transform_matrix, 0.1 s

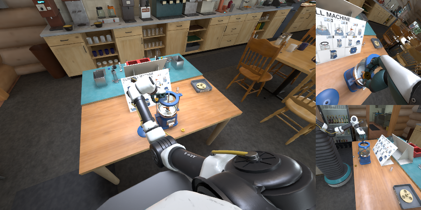R 563 -255 286, 0 1 -100, 49 -87 -1, 19, tips 15 30 124, 23 64 124, 6 64 124, -10 40 62, -21 40 56. Base. Head -25 48. Camera 64 -35 839, 61 -28 -74, -42 -91 0
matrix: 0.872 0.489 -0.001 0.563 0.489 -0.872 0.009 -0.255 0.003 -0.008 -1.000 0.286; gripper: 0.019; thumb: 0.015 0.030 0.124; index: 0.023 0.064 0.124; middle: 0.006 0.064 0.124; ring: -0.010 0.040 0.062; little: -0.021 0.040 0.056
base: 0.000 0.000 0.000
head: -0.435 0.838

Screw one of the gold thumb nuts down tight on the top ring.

matrix: 0.977 0.211 0.000 0.563 0.211 -0.977 0.010 -0.256 0.003 -0.009 -1.000 0.286; gripper: 0.004; thumb: 0.017 0.048 0.119; index: 0.022 0.057 0.123; middle: 0.006 0.056 0.121; ring: -0.010 0.040 0.059; little: -0.021 0.040 0.054
head: -0.432 0.839
